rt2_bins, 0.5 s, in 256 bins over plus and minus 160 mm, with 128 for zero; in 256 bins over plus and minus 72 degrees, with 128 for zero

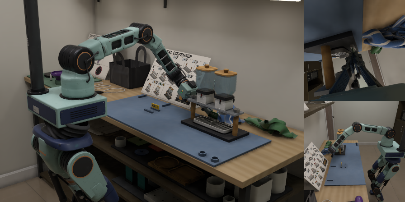R 636 -169 67, -2 -88 -47, 100 -2 0, 2. Base. Camera -716 -1325 669, 62 72 -30, 76 -65 1

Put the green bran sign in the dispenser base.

0 129 126 126 128 128 128 255 128 128 128
